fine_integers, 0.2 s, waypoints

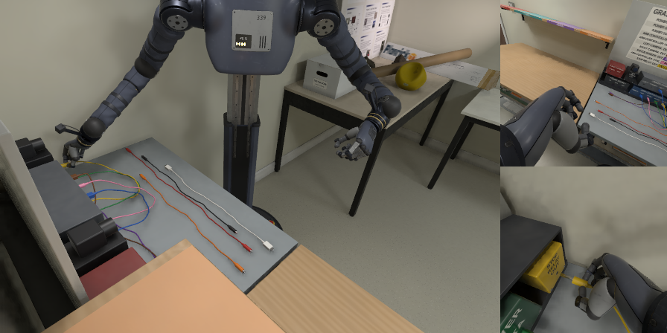R 112 -688 52, 38 -30 -87, -75 -66 -10, 4, tips 18 33 107, 18 59 108, 7 44 67, -10 41 60, -21 41 54. L 359 253 294, -12 -75 -65, -99 16 -1, 13, tips 17 -27 107, 17 -67 108, 6 -44 74, -10 -40 66, -21 -39 60. Base. Camera 1105 -101 786, -80 10 -59, 8 99 6
11153,-68824,5224,26565,-12384,7451,357,1794,3288,10658,1826,5859,10779,658,4429,6731,-958,4136,5971,-2149,4064,5414,35900,25275,29427,15476,-18201,7207,1308,1682,-2717,10656,1722,-6679,10791,649,-4371,7449,-988,-3972,6645,-2144,-3896,5993,0,0,0

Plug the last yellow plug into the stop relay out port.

11003,-69349,4918,26557,-12378,7436,0,1785,3538,10520,1930,5490,10625,657,4432,6612,-967,4174,5937,-2101,4059,5376,35907,25316,29422,15477,-18196,7211,1335,1680,-2723,10655,1724,-6696,10788,648,-4377,7465,-992,-3973,6658,-2130,-3896,5997,4,-1,2
